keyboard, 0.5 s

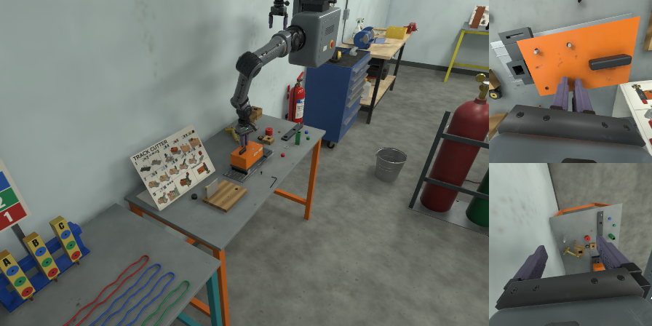R 215 437 2210, 0 100 0, 84 0 -55, 94. L -13 942 1560, -1 100 -1, -81 -1 -59, 14. Base. Camera 1079, -1 57 82, 100 1 0

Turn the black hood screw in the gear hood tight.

L> d3 s7 e30 z2
